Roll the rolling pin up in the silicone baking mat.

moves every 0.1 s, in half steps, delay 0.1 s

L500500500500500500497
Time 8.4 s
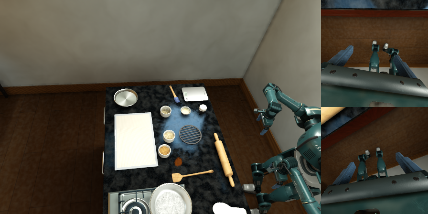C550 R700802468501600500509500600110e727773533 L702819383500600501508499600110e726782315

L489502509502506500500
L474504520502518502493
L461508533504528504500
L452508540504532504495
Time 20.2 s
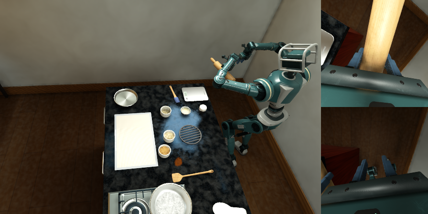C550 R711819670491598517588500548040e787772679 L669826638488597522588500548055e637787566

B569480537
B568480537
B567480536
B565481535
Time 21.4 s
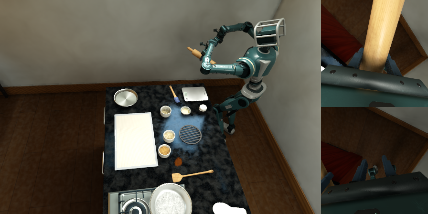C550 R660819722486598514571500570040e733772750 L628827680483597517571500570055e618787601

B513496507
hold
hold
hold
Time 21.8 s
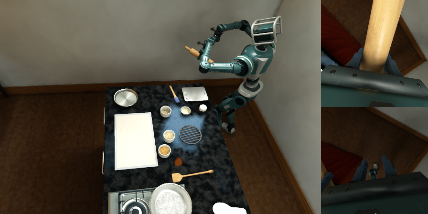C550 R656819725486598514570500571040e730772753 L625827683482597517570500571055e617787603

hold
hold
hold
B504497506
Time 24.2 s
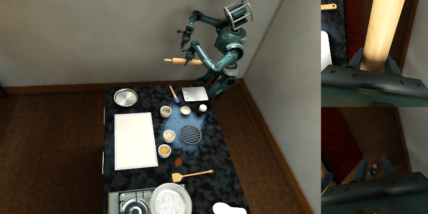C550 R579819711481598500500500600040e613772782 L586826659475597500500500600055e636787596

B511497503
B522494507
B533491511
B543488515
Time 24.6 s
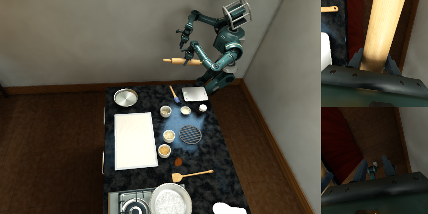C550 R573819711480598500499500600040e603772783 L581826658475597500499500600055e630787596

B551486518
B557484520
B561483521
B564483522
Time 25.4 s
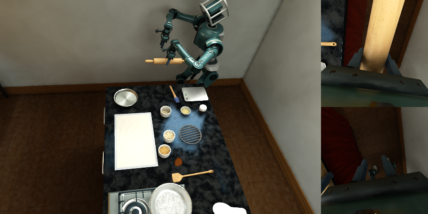C550 R523819707481598497487500599040e543772782 L537826656476597497487500599055e592787600

B552486518
B544488515
B535490512
B526493509
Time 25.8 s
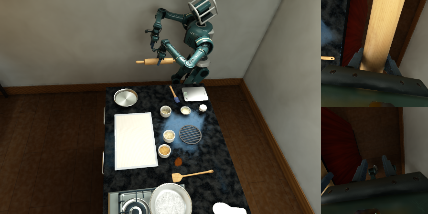C550 R504819704481598496482500598040e524772780 L520827654476597496482500598055e581787601

B515496506
hold
hold
hold
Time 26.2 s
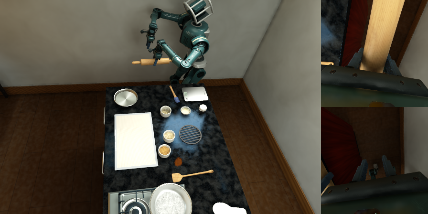C550 R496819702481598496480500598040e515772779 L514827652476597495480500598055e575787601

hold
hold
hold
hold
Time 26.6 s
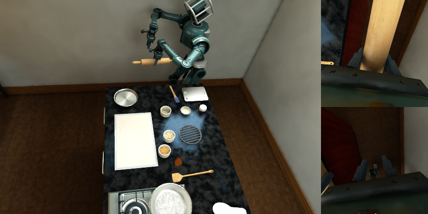C550 R497819702481598496480500598040e515772779 L514826652476597495480500598055e576787601

hold
B503500500
B508500500
B514499500
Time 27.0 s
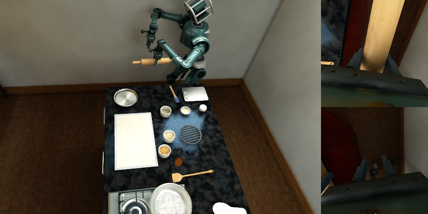C550 R496819702481598496480500598040e514772779 L513826652476597495480500598055e574787600

B519498500
B524498500
B529498500
B534498500
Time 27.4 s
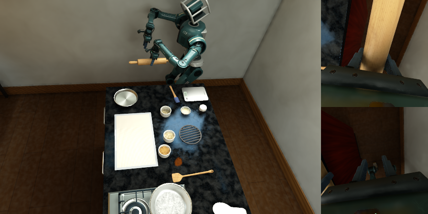C550 R486819701481598496480500598040e504772777 L503826651476597495480500598055e564787599

B539498500
B543497500
B547497500
B551496500
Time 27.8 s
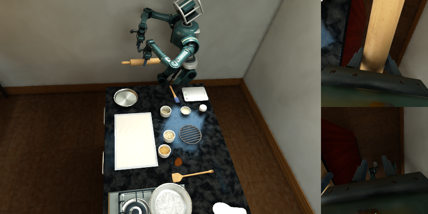C550 R468819698481598496480500598040e486772775 L485826648476597495480500598055e546787597

B555496500
B559496500
B562496499
B564496499
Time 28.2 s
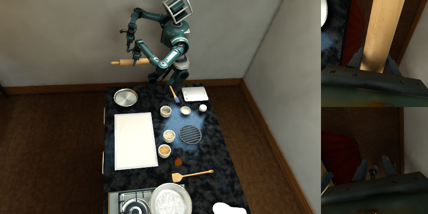C550 R443819695481598496481500598040e461772772 L460826645476597495480500598055e521787593

B567496500
B569495500
B571495500
B573495500
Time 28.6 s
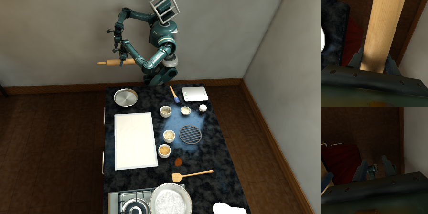C550 R413819691481598496481500598040e432772768 L430826641476597495481500598055e492787590

B574495500
B575495500
B575495500
B575495500
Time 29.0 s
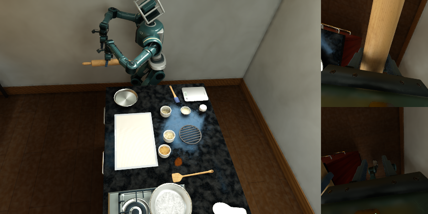C550 R381819687481598496481500598040e400772764 L398826637476597495480500598055e460787585

B575495499
B574495499
B573495500
B572495500
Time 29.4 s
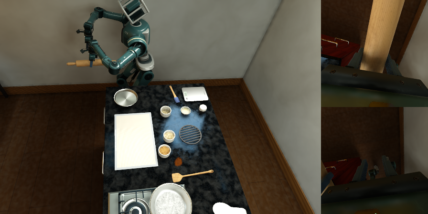C550 R349819683481598496481500598040e368772759 L366826633476597495481500598055e428787581

B570495500
B568495500
B565496500
B563496500
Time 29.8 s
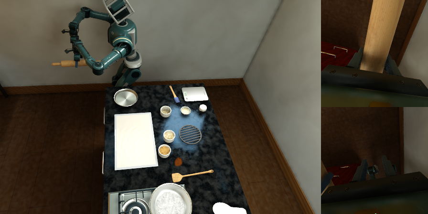C550 R320819679481598496481500598040e339772756 L337826629476597495481500598055e398787577

B560496500
B556496500
B552497500
B548497500
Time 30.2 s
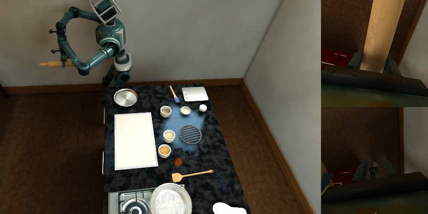C550 R295819676481598496481500598040e314772752 L312826626476597495481500598055e374787574

B544497500
B540497500
B535497500
B530498500
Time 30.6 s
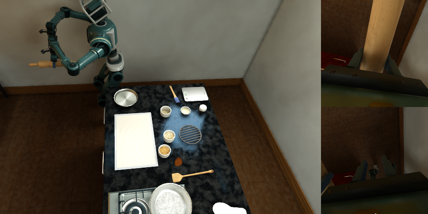C550 R278819674481598496481500598040e297772750 L295826624476597495481500598055e356787572

B526498499
B521499499
B516499500
B510499501
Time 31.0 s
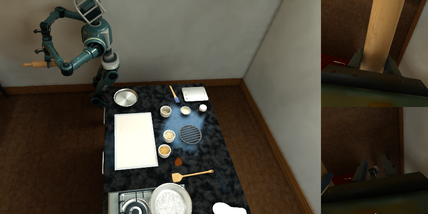C550 R268819673481598496481500598040e287772749 L285827623476597495481500598055e347787571

hold
B502500502
B504500506
B508499512
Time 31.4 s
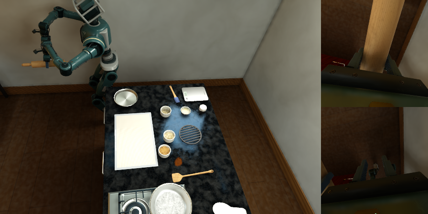C550 R267819672481598496480500598040e285772748 L285826622476597495480500598055e346787570

B512498519
B516497526
B520497532
B524497537
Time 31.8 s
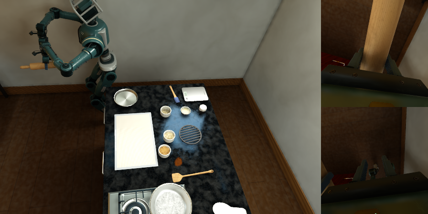C550 R263819663481598495473500596040e275772740 L284826614476597493473500596055e349787567

B527497543
B530496548
B533496553
B535496558
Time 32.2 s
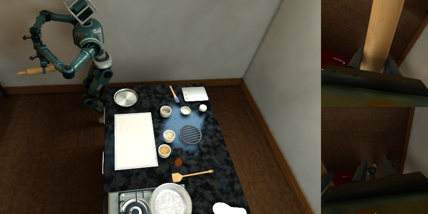C550 R257819647482598492462500592040e262772728 L284826601477597490461500592055e353787563

B538496563
B541496567
B544495571
B546495574
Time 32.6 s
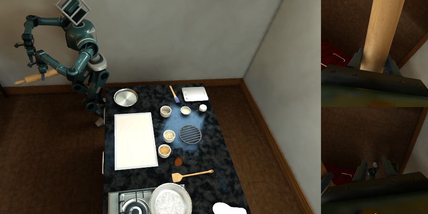C550 R251819617484598489442500582040e237772695 L288826579480597486442500582055e365787556

B548495577
B549496579
B550496582
B551495583
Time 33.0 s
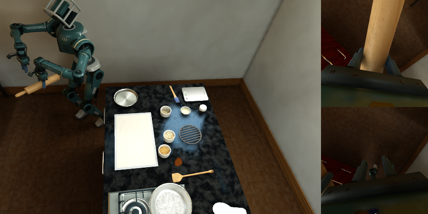C550 R252819589487598486427500568040e224772667 L295826558483597482427500568055e374787553

B552495585
B553495586
B554495586
B553495586
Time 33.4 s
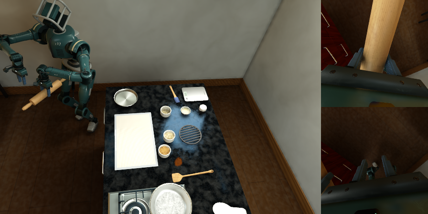C550 R263819550491598482410500544040e214772612 L313826534489597478410500544055e392787551

B553496586
B552496585
B551495583
B550495581
